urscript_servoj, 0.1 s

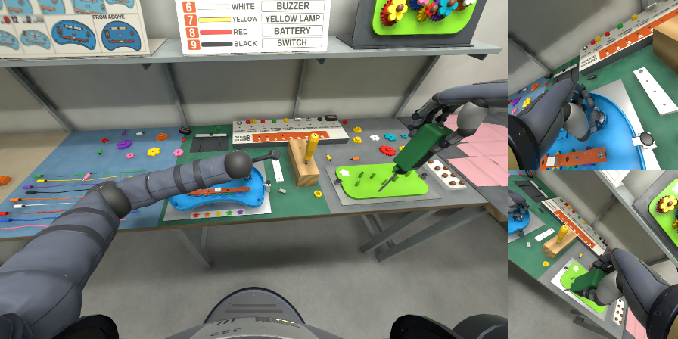R joints 115 87 -80 121 95 -85 23, 419 -361 301, -1 0 -100, 97 23 -1, 36, tips 14 21 124, 20 71 125, 4 71 126, -13 71 121, -28 67 109. L joints 60 23 -76 107 21 -93 91, 552 31 38, 13 -11 -99, -96 -26 -10, 3, tips 18 -33 107, 19 -58 108, 7 -43 71, -10 -41 63, -22 -39 58. Torso joints 606. Base. Head 0 49. Camera 129 -1 534, 66 0 -75, 0 -100 0
servoj([2.0003, 1.5249, -1.3999, 2.1110, 1.6652, -1.4776, 0.3964]) # right
rq_move(161) # right
set_thumb([0.014, 0.021, 0.124]) # right
set_index([0.020, 0.071, 0.125]) # right
set_middle([0.004, 0.071, 0.126]) # right
set_ring([-0.013, 0.071, 0.121]) # right
set_little([-0.028, 0.067, 0.109]) # right
servoj([1.0533, 0.4056, -1.3212, 1.8728, 0.3687, -1.6216, 1.5901]) # left
rq_move(247) # left
set_thumb([0.018, -0.033, 0.107]) # left
set_index([0.019, -0.058, 0.108]) # left
set_middle([0.007, -0.043, 0.071]) # left
set_ring([-0.010, -0.041, 0.063]) # left
set_little([-0.022, -0.039, 0.058]) # left
set_torso([0.606])
set_base([0.000, 0.000, 0.0000])
set_head([0.0001, 0.8513])

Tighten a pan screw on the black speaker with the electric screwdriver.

servoj([2.0022, 1.5230, -1.3980, 2.1108, 1.6658, -1.4809, 0.3977]) # right
rq_move(202) # right
set_thumb([0.016, 0.064, 0.106]) # right
set_index([0.020, 0.047, 0.118]) # right
set_middle([0.005, 0.058, 0.121]) # right
set_ring([-0.012, 0.065, 0.120]) # right
set_little([-0.027, 0.067, 0.109]) # right
servoj([1.0532, 0.4065, -1.3210, 1.8739, 0.3680, -1.6218, 1.5905]) # left
rq_move(237) # left
set_thumb([0.018, -0.031, 0.106]) # left
set_index([0.018, -0.063, 0.108]) # left
set_middle([0.007, -0.043, 0.073]) # left
set_ring([-0.010, -0.041, 0.065]) # left
set_base([0.000, 0.000, -0.0002])
set_head([0.0017, 0.8483])
